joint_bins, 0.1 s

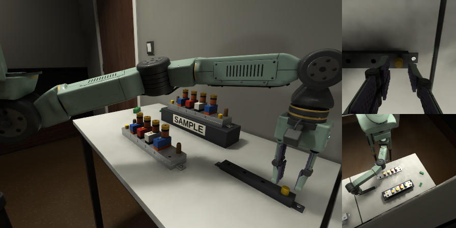R joints 20 105 96 54 74 94 106, 672 -487 915, 0 0 -100, -1 -100 0, 30. Torso joints 615. Base. Camera 249 -551 1175, 63 71 -32, 75 -66 1

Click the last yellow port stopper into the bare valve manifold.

127 126 129 130 129 126 127 64 128 128 128 128
